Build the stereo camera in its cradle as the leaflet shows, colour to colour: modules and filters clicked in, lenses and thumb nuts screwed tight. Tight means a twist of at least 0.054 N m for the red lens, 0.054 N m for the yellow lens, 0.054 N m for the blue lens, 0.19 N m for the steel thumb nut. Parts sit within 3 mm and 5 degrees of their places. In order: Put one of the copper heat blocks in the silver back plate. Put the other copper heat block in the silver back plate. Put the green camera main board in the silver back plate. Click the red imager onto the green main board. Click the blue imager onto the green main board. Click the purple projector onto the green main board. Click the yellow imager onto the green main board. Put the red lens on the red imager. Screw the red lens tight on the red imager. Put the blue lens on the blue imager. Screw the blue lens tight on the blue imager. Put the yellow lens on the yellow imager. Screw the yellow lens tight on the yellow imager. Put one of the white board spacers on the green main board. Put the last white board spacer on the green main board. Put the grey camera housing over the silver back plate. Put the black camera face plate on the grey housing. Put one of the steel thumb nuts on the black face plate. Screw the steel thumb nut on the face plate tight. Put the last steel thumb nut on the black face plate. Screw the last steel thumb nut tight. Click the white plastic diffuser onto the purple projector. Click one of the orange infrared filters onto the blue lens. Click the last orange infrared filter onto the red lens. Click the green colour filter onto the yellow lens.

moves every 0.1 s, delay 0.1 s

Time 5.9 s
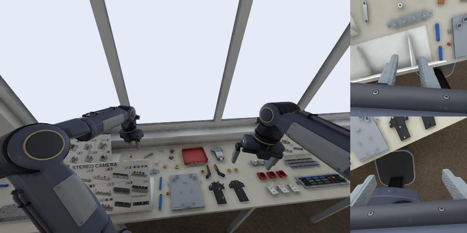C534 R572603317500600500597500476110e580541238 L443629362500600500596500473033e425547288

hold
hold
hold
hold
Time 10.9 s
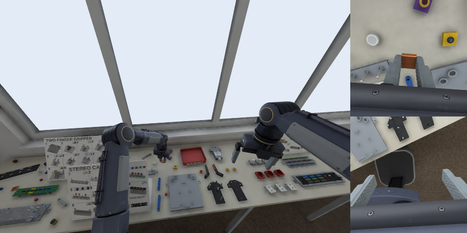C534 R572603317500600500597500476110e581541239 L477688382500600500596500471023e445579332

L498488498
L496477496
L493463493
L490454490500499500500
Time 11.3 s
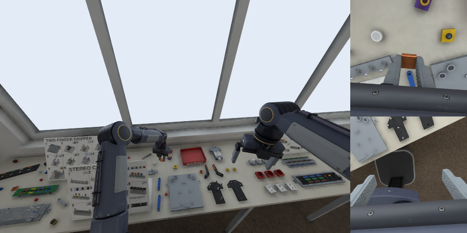C534 R572603317500600500597500476110e581541239 L476679381500600500596500471023e442572327

L488450486
L487449484
L488455486e486478475
L489461489
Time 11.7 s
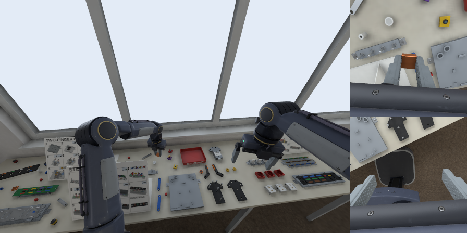C534 R572603317500600500597500476110e581541240 L470657375500600501596501472023e436560315

L491472493
L494481495500499500500
L497490497
hold
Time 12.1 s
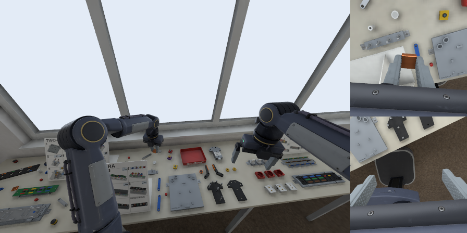C534 R572603317500600500597500476110e581541240 L468649373500600501596500472023e434556310

hold
hold
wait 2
B498507503
B495519508
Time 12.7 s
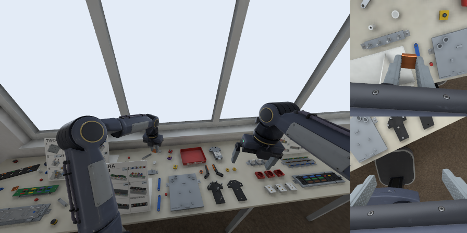C534 R572603317500600500597500476110e580541239 L467648373499600500596501472023e433556310

B492532513
L495500499500500499500 B490542518
B487551523
B485557525
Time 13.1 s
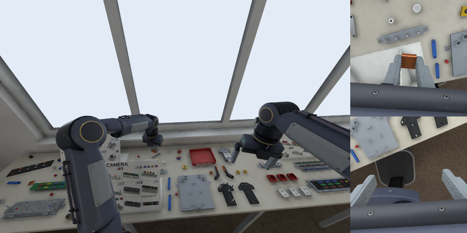C534 R572603317500600500597500476110e580541239 L467649373500600500596500473023e433556310

L499499499 B484559526
B485558525
B487552523
B488546521
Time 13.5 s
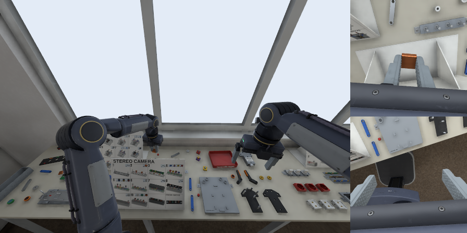C534 R572603317500600500597500476110e582541239 L468649373500600500596500472023e435556310

B490536517
B494524511
B497512505
B499508503
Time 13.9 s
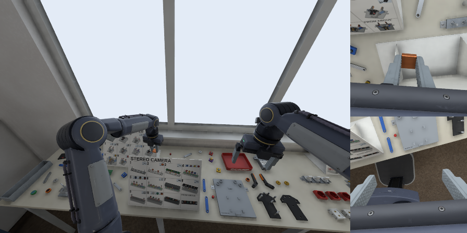C534 R573603317500600500597500476110e582541239 L468649373500600500596500472023e436556310

R502500499 B499516507
B498530513
B497542518
B496551522
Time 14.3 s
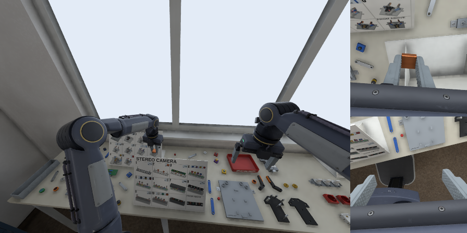C534 R572603318500600500597500476110e580541240 L467649373500600500596501472023e433556310

B495557525
B495560527
B495558526
B495557525
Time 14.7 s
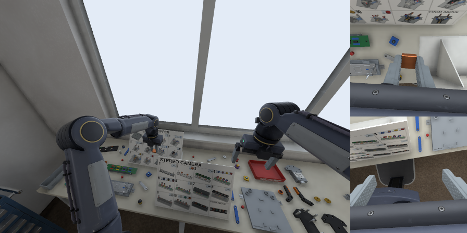C534 R572603317500600500597500476110e581541239 L467649373500600500596500472023e434556310

B495550522
B497539518
B498528513
B499514506
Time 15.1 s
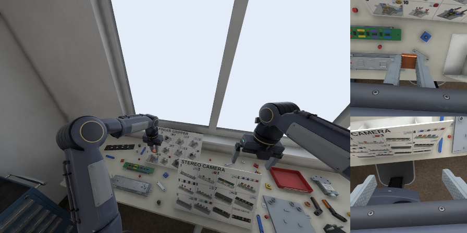C534 R573603317500600500597500476110e582541239 L468649373500600500596500472023e436556310

hold
hold
hold
hold
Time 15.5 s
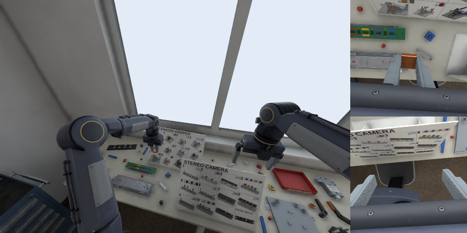C534 R572603318500600500597500476110e580541240 L467649373500600500596500472023e434556310

hold
hold
hold
L494505493
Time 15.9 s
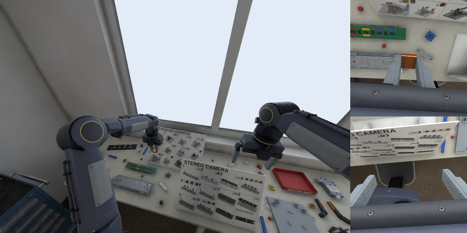C534 R572603318500600500597500476110e581541240 L467649373500600500596500472023e434556310

L486512486
L478521481500499500500
L472529477
L470534476
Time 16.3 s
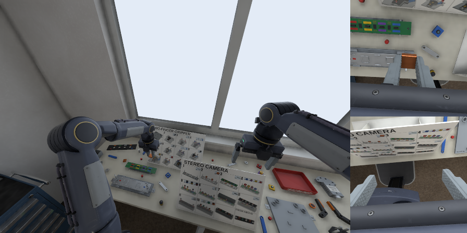C534 R572603318500600500597500476110e581541240 L459658366500600500596500473023e430556307

L470536475500499500500
L471535473
L473533471
L477529471
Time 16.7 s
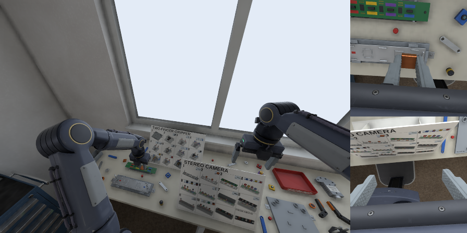C534 R572603318500600500597500476110e581541240 L446674355500600500597500474023e425557306

L481524473500499500500
L488517481
L493512487
L497506493
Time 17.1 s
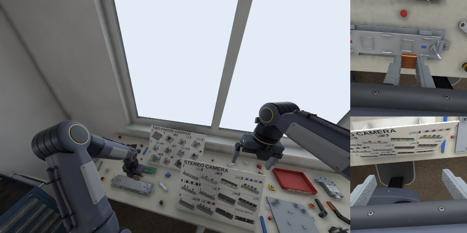C534 R572603318500600500597500476110e581541240 L440683346500600500597500475023e423558306

hold
hold
hold
L500508500
L500518501
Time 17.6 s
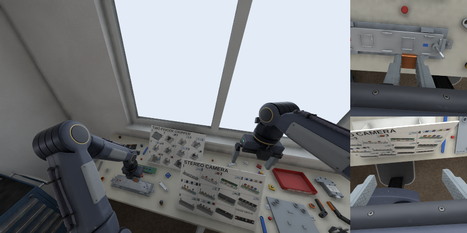C534 R572603318500600500597500476110e581541240 L439684346500600500597500475023e423559308

L500527502501499500500
L499531501
L500527500
L500520500
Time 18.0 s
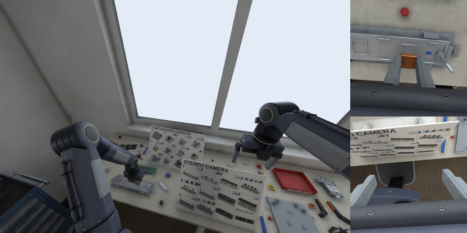C534 R572603318500600500597500476110e581541240 L439696346500600500597500476023e425567317

L500512500
L500508499
hold
L500500499
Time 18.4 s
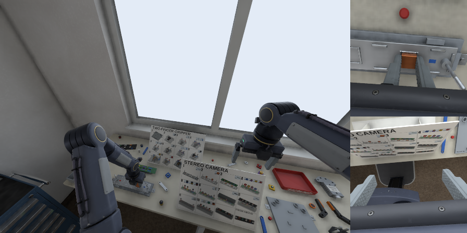C534 R572603318500600500597500476110e581541240 L439701347500600501597500476023e426570320

hold
hold
L500500499500500500515
L500500499500500500509
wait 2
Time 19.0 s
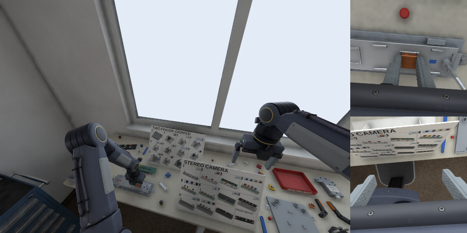C534 R572603318500600500597500476110e581541240 L439702347500600500597500476033e426570320

hold
hold
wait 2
L500487499
L500474499e492485482
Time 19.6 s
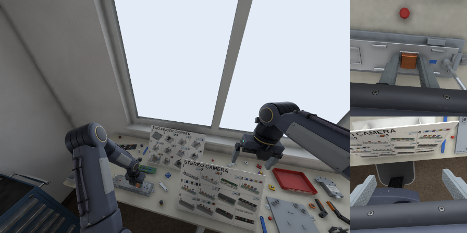C534 R572603318500600500597500476110e581541239 L439700347500600500597500476032e425569319

L499471501
L496474505500499500500
L487478518500497500500
L478481532500495500500
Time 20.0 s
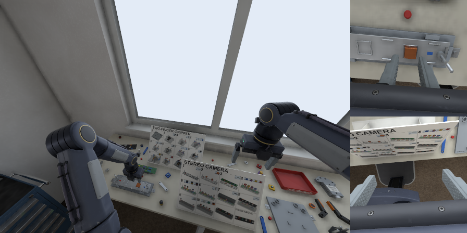C534 R572603318500600500597500476110e581541240 L436688351500600501597500478032e421563311

L474484542500492500500
L474486548500491500500
L473490551500489500500
L471495551500488500500
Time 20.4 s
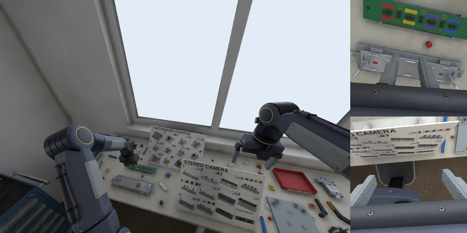C534 R572603318500600500597500476110e581541240 L425682372500600500600500492032e418569315

L466501547500488500500
L462506542501488501500
L459510535501489501500
L462511527501492500500
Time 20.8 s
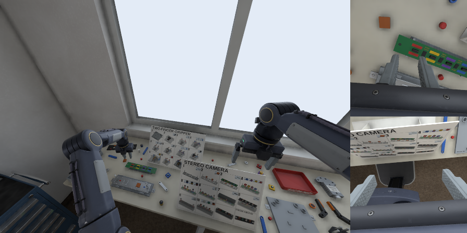C534 R572603317500600500597500476110e581541239 L409685390500600499600500509032e416584324

L470510518501495500500
L482508510501497501500
L492503504
hold
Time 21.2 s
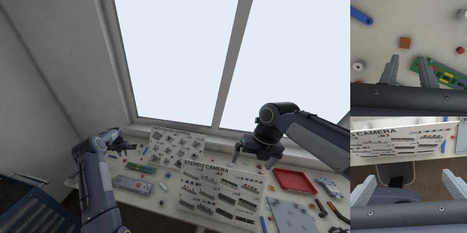C534 R572603317500600500597500476110e581541239 L400689396500600500599500515032e414594328

hold
L501499499
hold
hold
L499510500500501500500
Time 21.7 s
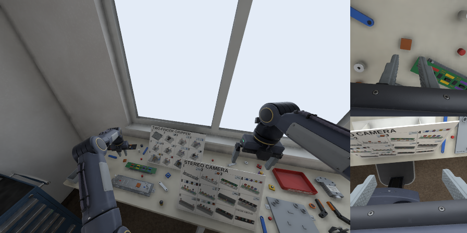C534 R572603317500600500597500476110e581541239 L400689396500600500599500515032e414594328

L497521501500503500500
L496530502500504500500
L496533502501504500500
L498529500
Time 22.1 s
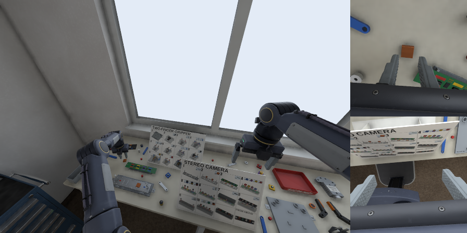C534 R572603317500600500597500476110e581541239 L398701397500600500600500510032e414604331

L499518500
L500509499
hold
hold
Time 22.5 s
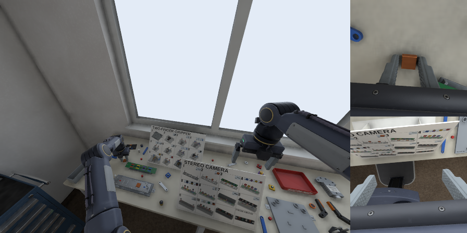C534 R572603317500600500597500476110e581541239 L398707398500600500600500509032e414608331

hold
hold
hold
L501499499500500500468
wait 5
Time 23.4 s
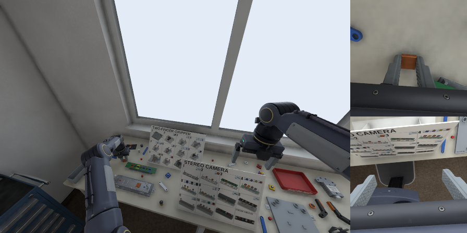C534 R572603317500600500597500476110e581541239 L398707398500600500600500509023e414608331

L501493499
L501483499
L500472499
L500464498
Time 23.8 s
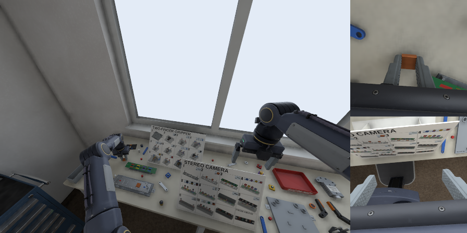C534 R572603317500600500597500476110e581541239 L398700398500600500600500509023e414603330

L500465499e498481493
L501473499
L500484499
hold
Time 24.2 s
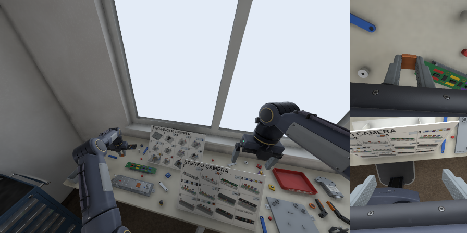C534 R572603317500600500597500476110e581541239 L398689398500600500600500509023e413596328

hold
L501499499
hold
L503496494500501500500
L506491487500502500500
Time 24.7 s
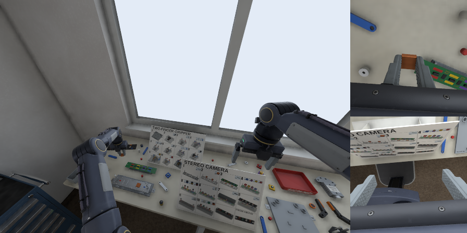C534 R572603317500600500597500476110e581541239 L398689397500600500600500509023e413595327

L511486477500505500500
L517484466500509500500
L522486458500512500500
L523491454500514500500
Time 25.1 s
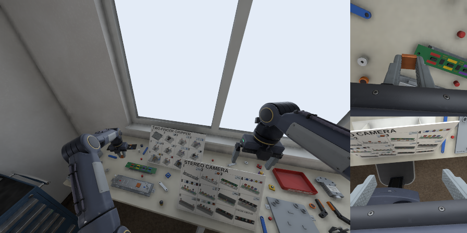C534 R572603317500600500597500476110e581541239 L404683386499600501600501499023e412579319

L522495452499514500500
L520497450499512499500
L517499452499509499500
L513500457500505500500
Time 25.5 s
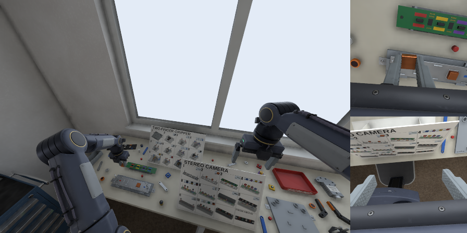C534 R572603318500600500597500476110e581541240 L412682365500600501598500480023e412566308

L509502467500503500500
L506504477
L503503487499501500500
L501501495
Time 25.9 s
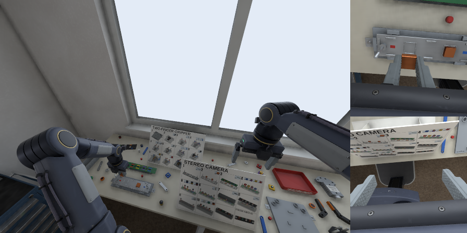C534 R572603318500600500597500476110e581541240 L416683353500600501597500476023e413563304

hold
hold
L501499499
L501504499
L501513499
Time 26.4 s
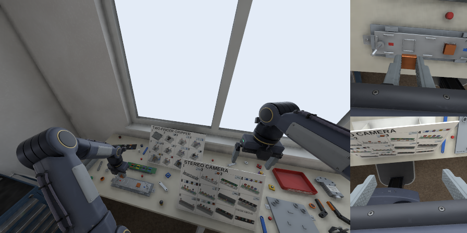C534 R572603318500600500597500476110e581541240 L416684353500600500597500475023e413563305

L500522500
L500529500501499500500
L500530499e494521517
L501524499
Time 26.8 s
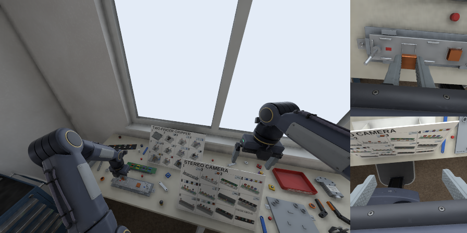C534 R572603318500600500597500476110e581541240 L416695353500600500597500476023e411571311

L500516499
L500510500
L500505499
L501501499
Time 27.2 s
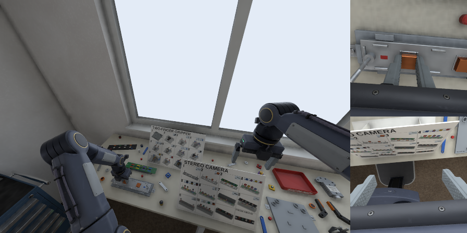C534 R572603318500600500597500476110e581541240 L416702353500600501597500476023e411575314

hold
hold
L501500499500500500515
L501500499500500500509
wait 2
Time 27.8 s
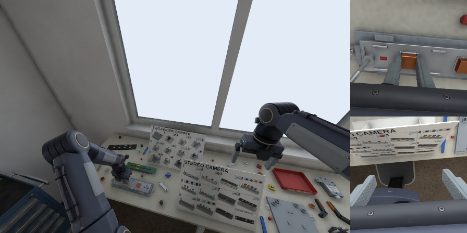C534 R572603318500600500597500476110e581541240 L416702353500600501597500476023e411575315

hold
hold
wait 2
L500488498500500500524
L500477498
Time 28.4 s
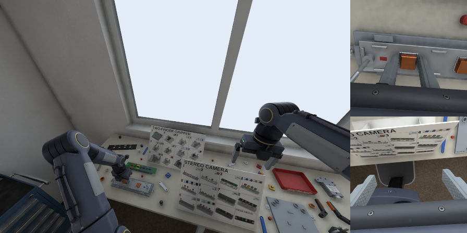C534 R572603318500600500597500476110e581541240 L416702353500600500597500476032e411573314

L500473499
L501475500500498500500
L502480502500492500500
L504484504500484500500
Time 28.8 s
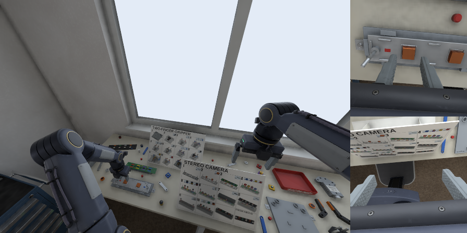C534 R572603318500600500597500476110e581541240 L416691353500600501598501478053e413567308

L507487506500476500500
L511489507500470500500
L513490509500468500500
L514492510500469500500
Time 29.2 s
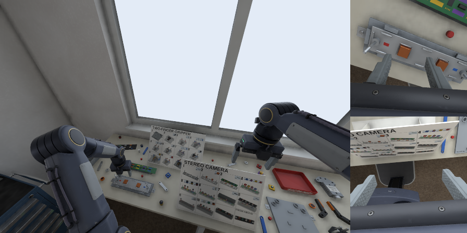C534 R572603318500600500597500476110e581541240 L420686356499600500599501517056e419563309

L515494512500469500500
L516495515500468500500
L516496519500468500500e514504511
L516497522500468500500e514506514
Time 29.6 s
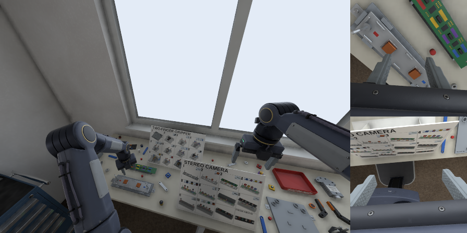C534 R572603318500600500597500476110e581541240 L427683362499600500579501561056e426564314

L516499526501469500500
L515501527501470500500
L513503525500474500500
L510504523500478500500
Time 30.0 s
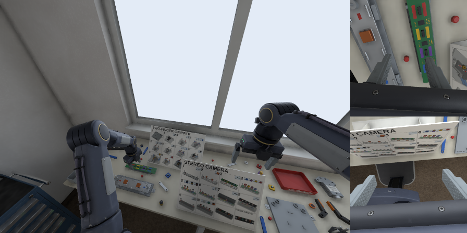C534 R572603318500600500597500476110e581541240 L433683374499600500543501590056e433568321

L506505516501485500500
L503505510501491500500
L501503504
hold
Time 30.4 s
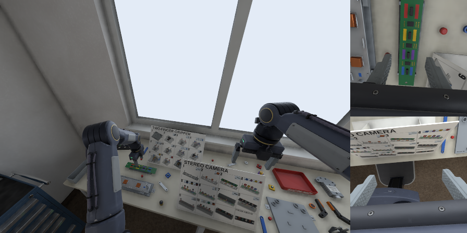C534 R572603317500600500597500476110e581541239 L436686380499600500524500597056e436571325

hold
hold
L500510498
L499523498
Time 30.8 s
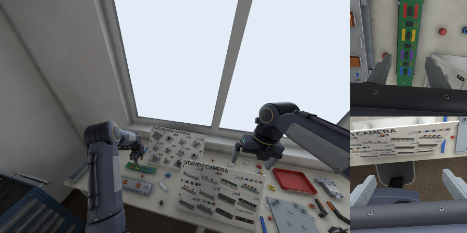C534 R572603317500600500597500476110e581541240 L436688380499600500524500597056e436572326

L498532498
L498534498
L499529498
L499520498
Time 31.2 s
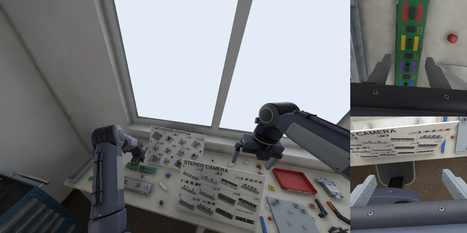C534 R572603317500600500597500476110e581541239 L435702380499600500524501597056e436581331

L500509499
L500502499
hold
hold
L500499499500500500460
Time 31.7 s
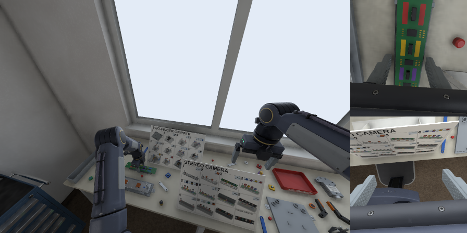C534 R572603317500600500597500476110e581541239 L435705380499600500524500597056e436583332

L500499499500500500460
L500499499500500500460
hold
L501499499500500500460
L501499499500500500490
L500493499500500500490
